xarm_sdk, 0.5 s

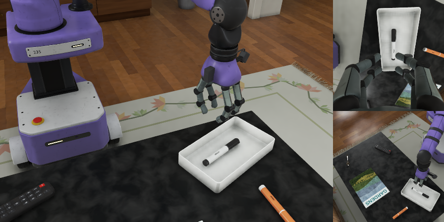R 616 352 146, 0 1 -100, 94 33 0, 32, tips 18 -24 146, 18 24 147, -18 24 147, -18 -24 146. Camera 1166 -16 624, -74 31 -60, 39 92 0
arm.set_servo_cartesian([615.7, 352.1, 145.6, 179.7, -0.2, 109.4])
arm.set_gripper_position(214)
arm.move_thumb(18.4, -23.9, 146.3)
arm.move_index(18.4, 23.9, 146.9)
arm.move_middle(-18.4, 23.8, 146.8)
arm.move_ring(-18.4, -23.8, 146.5)

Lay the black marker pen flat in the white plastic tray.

arm.set_servo_cartesian([598.8, 339.3, 180.9, 179.9, -0.1, 109.4])
arm.move_thumb(18.4, -23.1, 146.3)
arm.move_index(18.4, 23.7, 146.9)
arm.move_middle(-18.4, 24.0, 146.3)
arm.move_ring(-18.4, -24.1, 146.6)
